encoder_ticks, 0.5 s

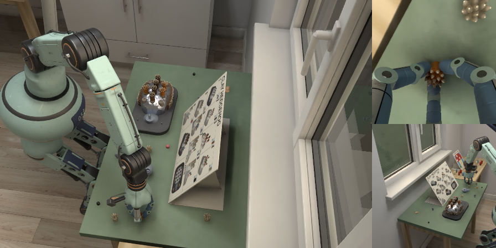R joints 42 43 93 -6 26 -133, 380 -429 22, 3 -24 -97, -11 96 -25, 13, tips 0 -13 146, 14 8 146, -13 7 146. Torso joints 205. Base. Camera 583 -963 1210, -7 62 -78, 99 13 2
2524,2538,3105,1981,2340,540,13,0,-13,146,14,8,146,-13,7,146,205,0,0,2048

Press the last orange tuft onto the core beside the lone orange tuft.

2524,2527,3105,1984,2350,537,0,0,4,136,-9,-5,130,11,-6,130,205,0,0,2048
